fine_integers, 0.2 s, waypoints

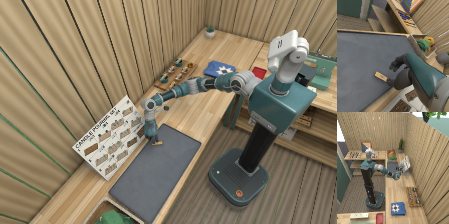R 486 -385 86, 0 2 -100, 56 83 1, 28, tips 15 26 124, 23 68 125, 6 69 125, -10 40 66, -21 39 60. Base. Camera 771 217 1187, -34 -51 -79, -78 62 -6
48564,-38527,8630,-9195,-29978,-229,2779,1457,2552,12437,2349,6801,12537,606,6861,12538,-952,4027,6597,-2091,3933,5977,0,0,0

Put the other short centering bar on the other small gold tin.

48386,-38554,4947,-9204,-29985,-230,2792,1470,2539,12440,2347,6719,12536,604,6867,12535,-953,4027,6595,-2072,3934,5992,-2,12,-1
